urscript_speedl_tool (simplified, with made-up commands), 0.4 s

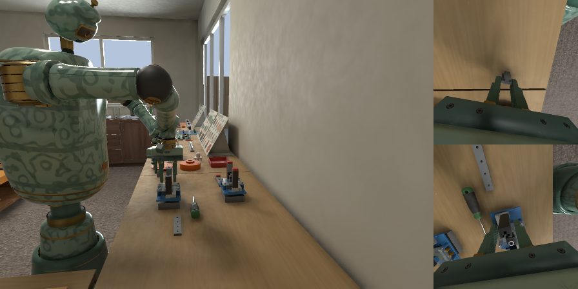R -177 317 927, 0 100 0, -99 0 -15, 36. L -296 407 1310, 0 100 0, -100 0 8, 21. Base. Camera 1216, 0 20 98, 100 -1 0

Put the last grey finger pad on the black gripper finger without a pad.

right: speedl(in_tool([-0.002, 0.000, -0.023, 0.00, 0.00, 0.00]), a=5)
right: rq_move(180)
left: speedl(in_tool([0.001, -0.002, -0.022, 0.00, 0.00, -0.01]), a=5)
left: rq_move(235)
set_base([0.000, 0.000, 0.000])
